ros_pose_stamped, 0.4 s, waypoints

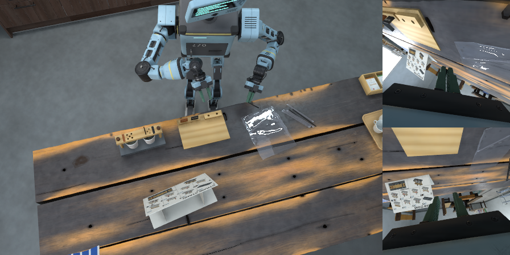R 494 -5 1116, 62 32 -72, -46 89 -1, 32. L 388 282 894, 78 -31 -55, 15 93 -32, 5. Base. Camera 1390 -88 2741, -40 0 -92, -1 100 0
right_pose: {position: {x: 0.4938, y: -0.0049, z: 1.1160}, orientation: {x: -0.220, y: 0.900, z: 0.086, w: 0.366}}
right_gripper: {position: 0.0324}
left_pose: {position: {x: 0.3877, y: 0.2817, z: 0.8940}, orientation: {x: -0.002, y: 0.879, z: -0.180, w: 0.441}}
left_gripper: {position: 0.0047}
base: {forward: 0.0000, left: 0.0000, turn_left: 0.000}

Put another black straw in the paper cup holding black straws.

right_pose: {position: {x: 0.4618, y: 0.1196, z: 1.1577}, orientation: {x: -0.343, y: 0.861, z: 0.138, w: 0.350}}
right_gripper: {position: 0.0329}
left_pose: {position: {x: 0.4333, y: 0.2187, z: 0.9275}, orientation: {x: 0.143, y: 0.779, z: -0.232, w: 0.564}}
left_gripper: {position: 0.0000}
